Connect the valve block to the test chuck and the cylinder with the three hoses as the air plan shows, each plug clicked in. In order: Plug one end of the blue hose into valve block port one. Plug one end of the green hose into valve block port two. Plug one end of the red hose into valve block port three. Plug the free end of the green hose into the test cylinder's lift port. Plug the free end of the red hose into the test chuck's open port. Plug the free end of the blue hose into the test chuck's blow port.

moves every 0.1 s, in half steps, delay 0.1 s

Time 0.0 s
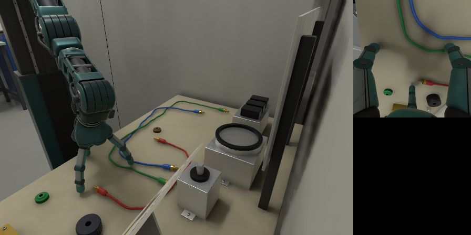C528 R442606367500600500569500428148t500416653i573542653m427542653e419523404

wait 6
R500498500
R500486500e500486500
R500472500e500470500
R500464500e501460498
R499468502e500466500
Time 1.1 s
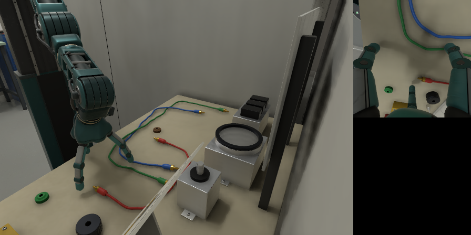C528 R442602367500600500569500428148t500416653i573542653m427542653e419518404

R500480500e500480500
Re500494500
R500500500
hold
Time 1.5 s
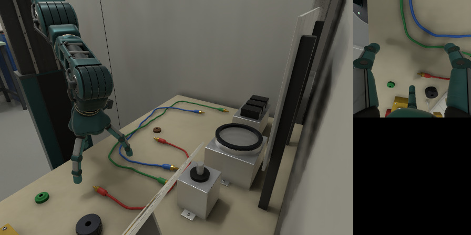C528 R442598367500600500569500428148t500416653i573542653m427542653e419516404

hold
hold
hold
R500500500
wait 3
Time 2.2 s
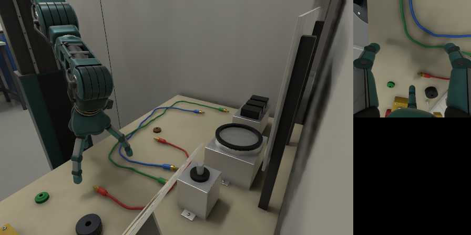C528 R442598367500600500569500428148t500416653i573542653m427542653e419516404

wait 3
R504494502502492501500
R506490505505482504500t500503500i498499500m502499500
R510490511507472503500t500508500i493496500m507496500
R512490517508466501500t500512500i490494500m510494500
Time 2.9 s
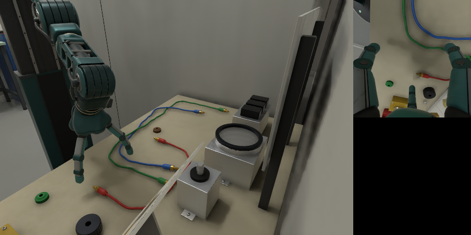C528 R443597368498600502576503435148t500418653i571541653m429541653e422512403

R513494519508464501500t500510500i491495500m509495500
R511498518507464503500t500507500i491495500m509495500
R512498517505462504500t500505500i491495500m509495500
R513500515503462503500t500505500i491495500m509495500
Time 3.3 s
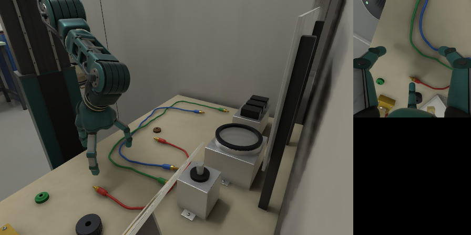C528 R446596371496600507590507458120t500431653i559534653m441534653e426511406

R513502519503464503500t500506500i491495500m509495500
R513502519502464505500t500507500i491495500m509495500
R513502519499462506500t500508500i490494500m510494500
R514502517499462506500t500508500i490494500m510494500
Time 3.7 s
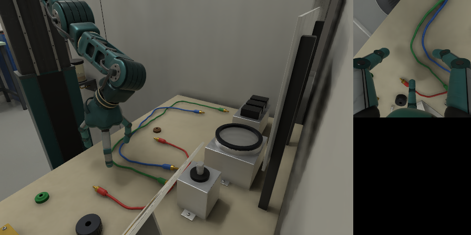C528 R448596375491599507598510481101t500437653i549528653m451528653e428515411

R513502519499464506500t500508500i490494496m510494496
R515502520498464505500t500508500i490494491m510494491
R515502525497464507500t500508500i490494487m510494487
R516500527495464506500t500511496i490494488m510494488
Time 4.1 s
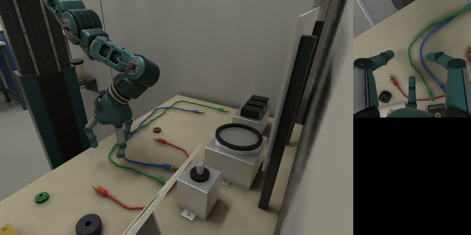C528 R451597379484599502598515512069t500449653i534519646m466519646e429523421

R517500530493464506500t500512491i491495493m509495493
R516498533492464503500t500512488i492495497m508495497
R516496538488464501500t500511488
R515494544486466498500t500510492
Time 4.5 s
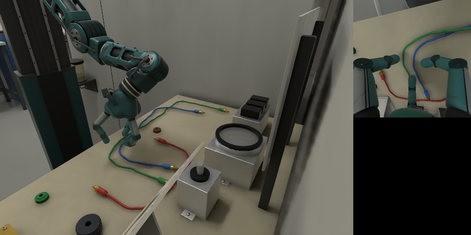C528 R455596386482598493591520537042t500465642i523513637m477513637e426533433

R514490552484468493500t500507496
R510486560483470488500t500506499
R510482566483474484500t500498502i499499499m501499499
R508478570486476478500i494496496m506496496
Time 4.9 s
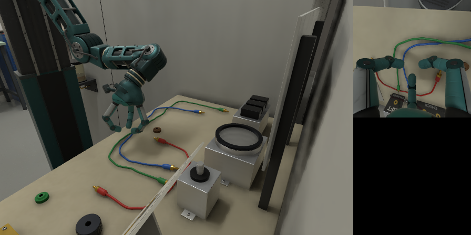C528 R458594397491597477581520555033t500474636i521512637m479512637e415544447

R504474572489478471500t500503500i499500500m501500500
R503472576493482468500
R507474580499482469500i503502502
R514476581503480470500t500501499
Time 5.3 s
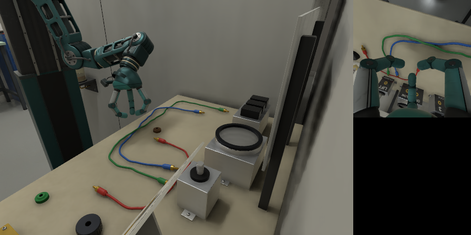C528 R460588413516594470575508566029t500476637i519511636m481511636e400550457

R521482584504474476500
R526490587506470483500
R528498579505466494500
R527504565502464501500
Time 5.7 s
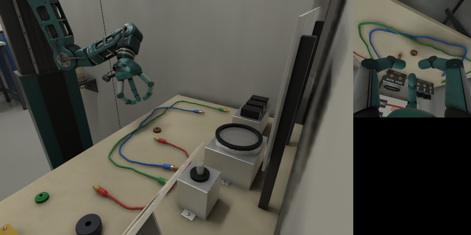C528 R465584432536591478561496579030t500476636i520512637m480511636e393552461

R520506553499462502500
R512504545497464501500
R506502531497470497500
R501502516498476495500
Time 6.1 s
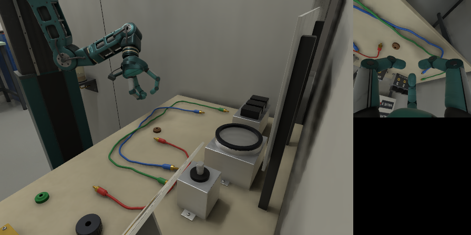C528 R469585443539591486538498593030t500476636i520512637m480511636e389553463

R499502506500486496500
hold
hold
hold
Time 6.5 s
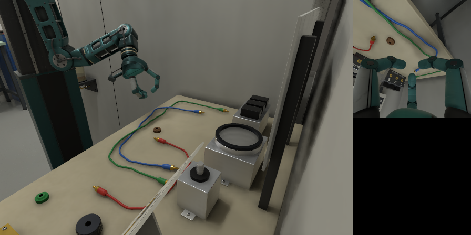C528 R469586444543590490529497596030t500476636i520512637m480511636e387553463

hold
B503500504
B512500515
B525501532
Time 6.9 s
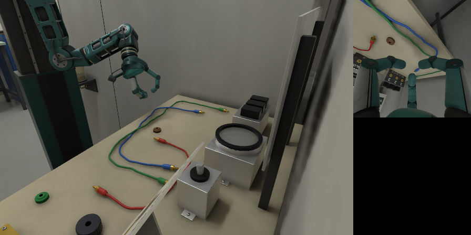C528 R470585445543590490529497596030t500476636i520512637m480511636e389553461

B538502548
B548502559
R511504496 B554503565
R506502501 B555503569
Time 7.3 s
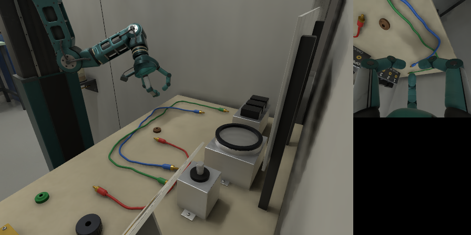C528 R483585448544590495517497599030t500476636i520512637m480511636e400553455

B553503567
B548503560
B539502549
B528501533
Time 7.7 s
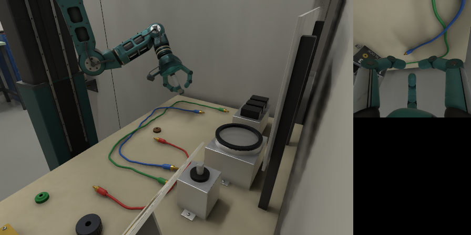C528 R505586458543590504497497600030t500476636i520512637m480511636e421553448

R496498498 B514501517
hold
R491496500
hold
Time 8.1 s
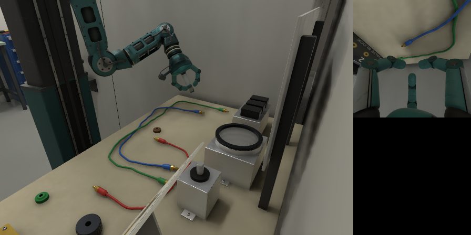C528 R511586461543590507490497599030t500476636i520512637m480511636e428553447

hold
hold
hold
hold
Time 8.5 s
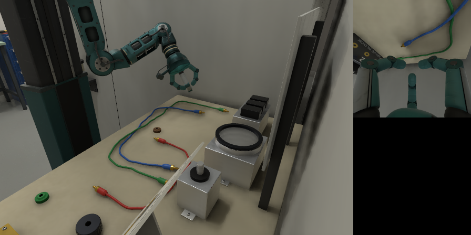C528 R510585462543590507491497600030t500476636i520512637m480511636e427553447

hold
Rm499501500 B500500500
R497504501499500508500t500495500i505503500m495503500
R498512499497500516500
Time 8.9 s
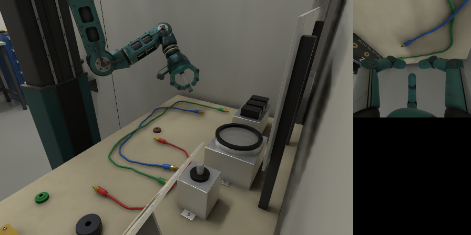C528 R510586462543590507491497600031t500476636i521512637m480512637e428553447

R498526499496500524500
R494540499495500531500i501501500
R491548500494500532500
R490552502494500532500
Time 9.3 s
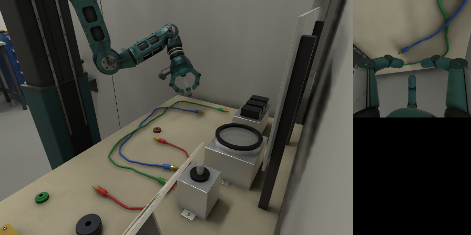C528 R509592461525597504491499600041t500471636i525514637m475514637e435551450

R491552500494500528500
R494548499496500523500
R496540498497500516500
R498530499498500510500
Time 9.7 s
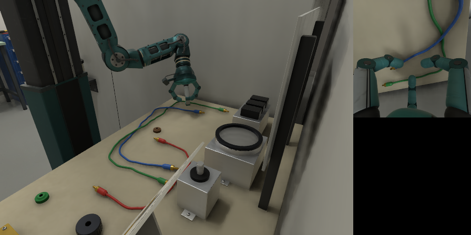C528 R506603461505600500491501600041t500471636i525514637m475514637e442550452

R497518501
R497510501501500503500
R500504500
R503500499500500500500
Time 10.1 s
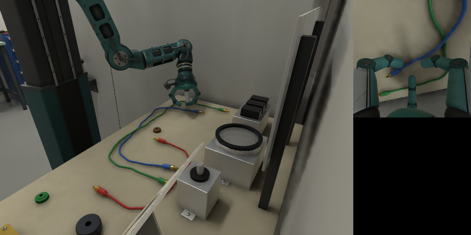C528 R506607461501600500491501600041t500471636i525514637m475514637e443549453

hold
R500500500
hold
R504500502
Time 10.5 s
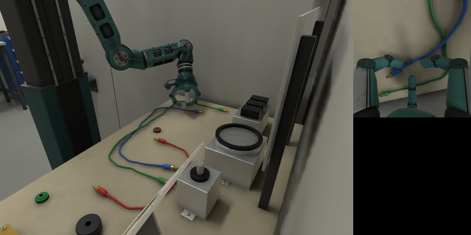C528 R506607461502600499491501600041t500471636i525514637m475514637e443549453

R508500501
R511500501
R513502501
R513504501
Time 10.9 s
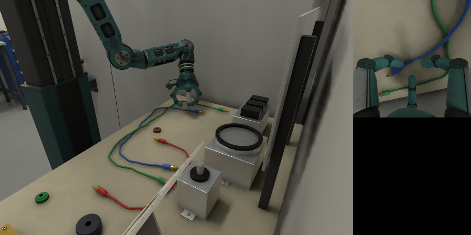C528 R508607462502600499491501600041t500471636i525514637m475514637e444549453

R509506500
R508506501
R505508502
R504510502
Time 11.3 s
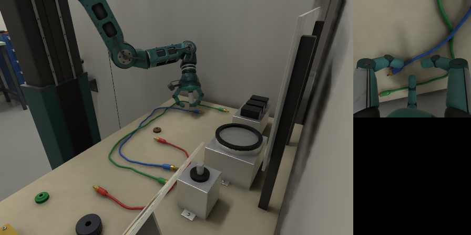C528 R510609462502600499491501600041t500471636i525514637m475514637e447548454

R500510500
R500510500
R500510500
R500508500
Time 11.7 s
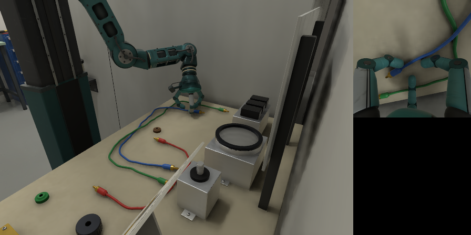C528 R510611462502600499491501600041t500471636i525514637m475514637e447548454

R498506499
R498506499
R500508500
R500508500
